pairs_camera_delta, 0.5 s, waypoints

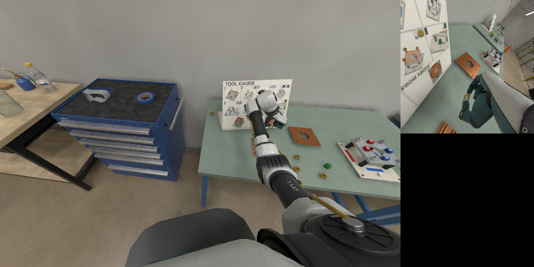R 404 -37 757, 1 66 75, 100 -3 2, 10, tips 18 29 106, 18 63 108, 6 45 67, -10 41 59, -22 40 54. Base. Head -12 48. Camera 1502, 0 -66 -75

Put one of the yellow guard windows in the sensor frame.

position x=+5 y=-4 z=-2 rotation rx=-0.2 ry=-0.7 rz=-0.5 grip=-3 thumb thumb_x=+0 thumb_y=+1 thumb_z=-1 index index_x=+0 index_y=-3 index_z=-1 middle middle_x=+0 middle_y=+0 middle_z=+0 ring ring_x=+0 ring_y=+0 ring_z=+0 little little_x=+1 little_y=+0 little_z=+0 | base forward=+0 left=+0 turn_left=+0.0
